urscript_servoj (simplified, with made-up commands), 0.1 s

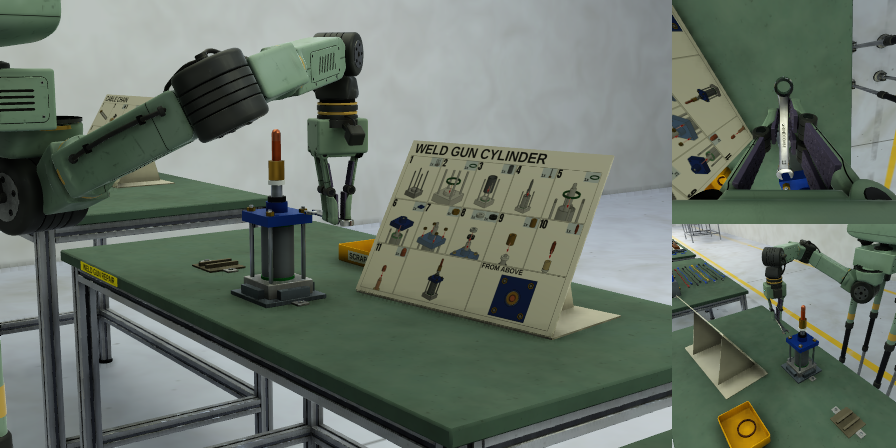R joints 72 112 -77 105 -65 96 141, 665 -115 175, 0 0 -100, -97 23 0, 12. Torso joints 569. Base. Camera -193 -1353 408, 56 81 -17, 82 -57 0
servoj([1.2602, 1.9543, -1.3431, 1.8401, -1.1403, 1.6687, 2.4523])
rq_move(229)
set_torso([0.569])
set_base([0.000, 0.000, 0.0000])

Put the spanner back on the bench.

servoj([1.3574, 1.9011, -1.3480, 1.8428, -1.1915, 1.6818, 2.2761])
rq_move(254)
